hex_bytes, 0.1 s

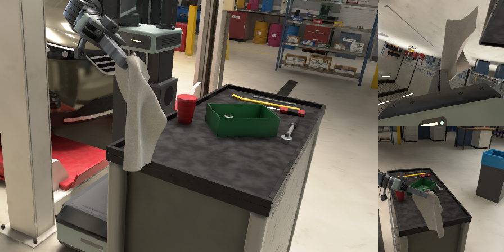R -129 173 794, 57 30 -76, 59 50 64, 2. Camera 1414, 3 36 93, 100 -9 0

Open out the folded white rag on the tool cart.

86183B820800800800FFF
